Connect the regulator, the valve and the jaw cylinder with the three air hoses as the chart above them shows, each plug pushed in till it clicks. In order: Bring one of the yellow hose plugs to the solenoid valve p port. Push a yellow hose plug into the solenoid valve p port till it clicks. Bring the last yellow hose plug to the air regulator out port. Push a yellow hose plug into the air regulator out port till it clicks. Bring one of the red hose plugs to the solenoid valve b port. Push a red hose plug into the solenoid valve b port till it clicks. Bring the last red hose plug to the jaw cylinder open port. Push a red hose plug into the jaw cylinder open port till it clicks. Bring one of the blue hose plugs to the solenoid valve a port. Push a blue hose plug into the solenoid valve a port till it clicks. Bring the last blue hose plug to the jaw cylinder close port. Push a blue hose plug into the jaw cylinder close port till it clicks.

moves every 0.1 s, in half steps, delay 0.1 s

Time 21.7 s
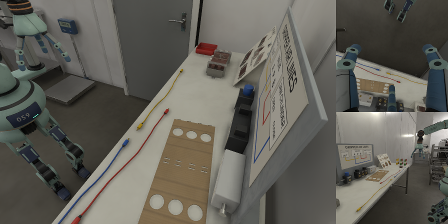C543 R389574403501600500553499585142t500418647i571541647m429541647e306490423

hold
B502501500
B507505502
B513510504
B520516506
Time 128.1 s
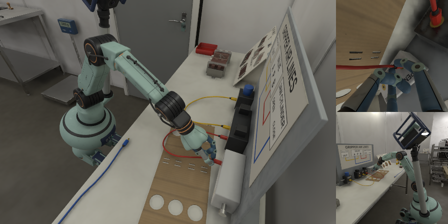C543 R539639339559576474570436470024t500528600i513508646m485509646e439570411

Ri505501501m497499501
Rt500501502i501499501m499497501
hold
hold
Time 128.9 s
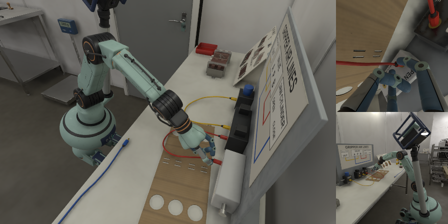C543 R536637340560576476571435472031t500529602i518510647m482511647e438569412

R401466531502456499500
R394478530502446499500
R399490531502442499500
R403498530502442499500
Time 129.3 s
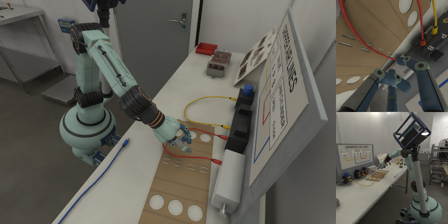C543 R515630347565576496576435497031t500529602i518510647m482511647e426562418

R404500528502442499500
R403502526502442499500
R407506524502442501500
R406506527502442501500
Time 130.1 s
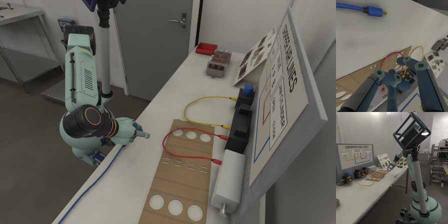C543 R473632360547575547552434554031t500529602i518510647m482511647e421562412

R413556525502446501500
R440562516502460501500
R464556513502476501500
R483536507501488502500
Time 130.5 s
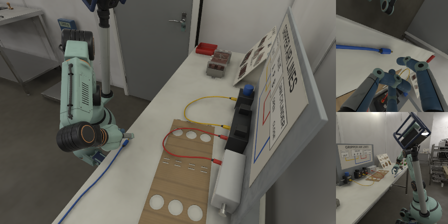C543 R457643365530574560532433567031t500529602i518510647m482511647e421564407

hold
hold
hold
hold
hold
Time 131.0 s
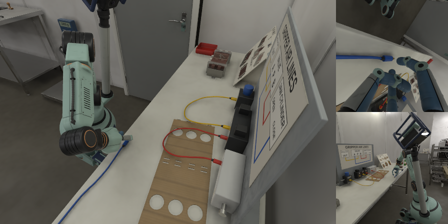C543 R456647365527574561530433568031t500529602i518510647m482511647e422565405

hold
R498514494
R497528490
R498532492
R499530498500502500500
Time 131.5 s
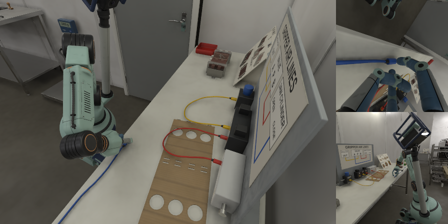C543 R455650364527574561530433568031t500529602i518510647m482511647e422566403

R500518500
hold
hold
Ri491496500m508495500
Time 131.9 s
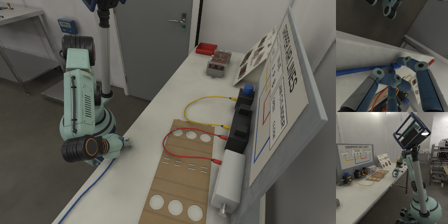C543 R455653364528574561531433568031t500529602i518510647m482511647e423567401

Ri487493496m513492496
Ri486492495m514492495
Ri484490490m514491492
Ri483490490
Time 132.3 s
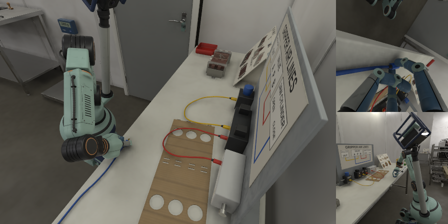C543 R455653364528574561531433568023t500529602i513507647m487508647e423567402

Ri484491490
Ri485493491
Ri485494492
hold
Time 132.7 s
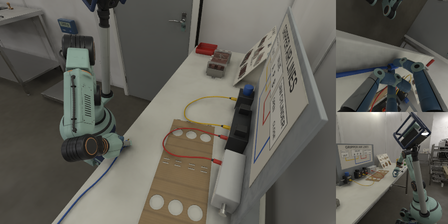C543 R455653364528574561531433568021t500529602i512505645m486506646e423567402

hold
R511476501
R523446506501504502500
R535420512500516500500
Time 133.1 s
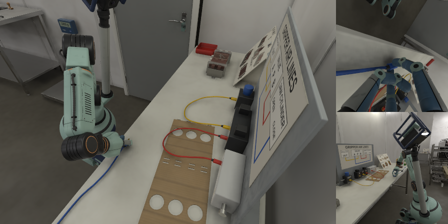C543 R457649364528574561531433568020t500529602i511502645m486503646e423566402

R547410517500530500500
R564416524500538500500
R578430530500542500500
R590454533502544499500
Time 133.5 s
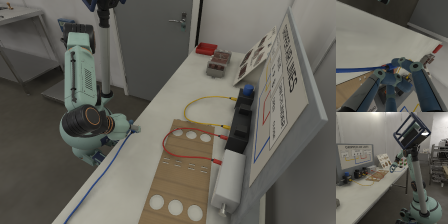C543 R469631368540575553546434559020t500529602i511501644m485503646e421561414

R597474537501546498500
R600490540499548498500
R602496540499548498500
R602500540499550498500
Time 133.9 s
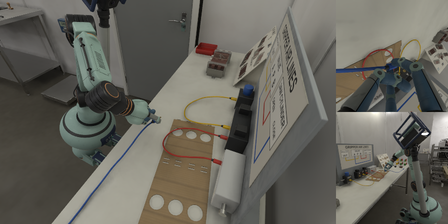C543 R491626377556574536563433540020t500529602i511501644m485503646e418557427

R600502538498550501500
R600502540498550501500
R603502542498550501500
R605502541498550499500
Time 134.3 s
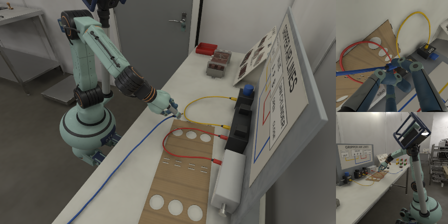C543 R513626385565575514574434515020t500529602i511500644m485503646e414555435

R607502540498548499500
R601502536498544499500
R600500532499542498500
R602502527499538496500
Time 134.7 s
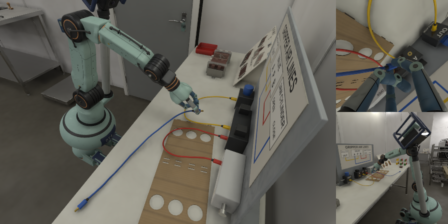C543 R535626392565575491575434489020t500529602i511500644m485503646e416556433

R611504520497538497500
R600506511498530499500
R580508501499520498500
R545508497499510498500
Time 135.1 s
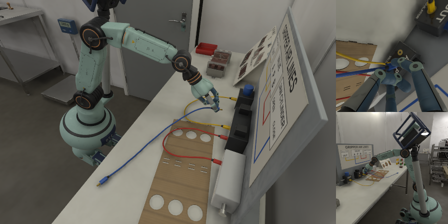C543 R556627396562575476569434472020t500529602i511500644m485503646e432561430

R518504499
hold
hold
hold
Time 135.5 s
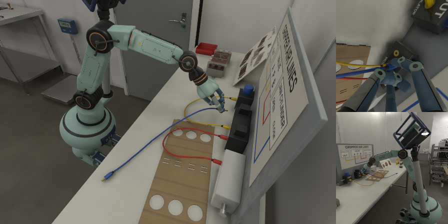C543 R560628395561574474568433470020t500529602i511500644m485503646e437564429

hold
hold
hold
R506512500506506498500
R511526501511514496500
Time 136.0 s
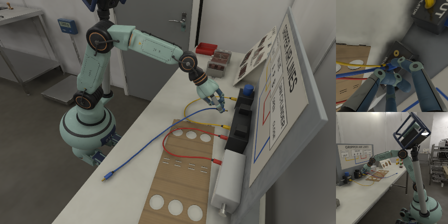C543 R560628395562574474568433470020t500529602i511500644m485503646e437564429

R515536502515518495500
R515538502517518493500
R515536502517518493500
R513530502515516495500
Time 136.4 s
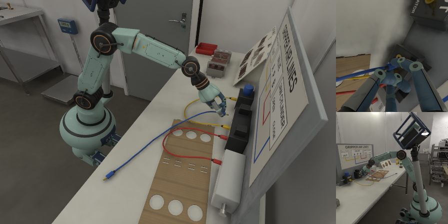C543 R562635396561575474561435455020t500529602i511500644m485503646e441566428

R515516500
R513506496
hold
hold
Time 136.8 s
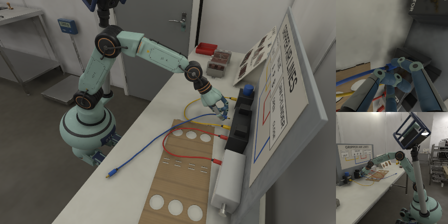C543 R565639396561575475556437447020t500529602i511500644m485503646e445569428

hold
R502500499
hold
hold
